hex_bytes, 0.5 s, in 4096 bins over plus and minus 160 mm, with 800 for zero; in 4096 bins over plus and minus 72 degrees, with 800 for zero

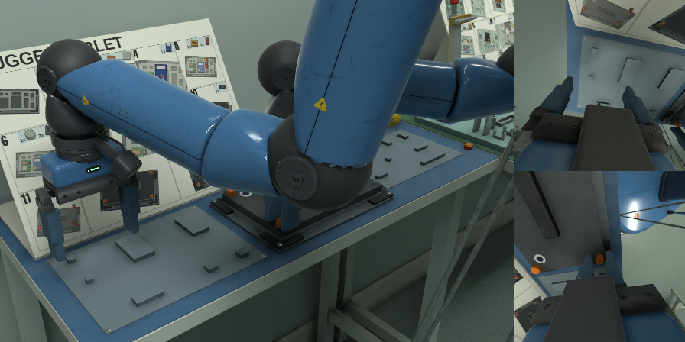R 39 443 726, 0 100 -1, 63 -1 -77, 25. L -214 420 640, 0 100 0, 78 0 63, 94. Base. Camera 487, 0 45 89, 100 0 0

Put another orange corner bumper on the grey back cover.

A18670746807807648B00800800800800800800000800800800
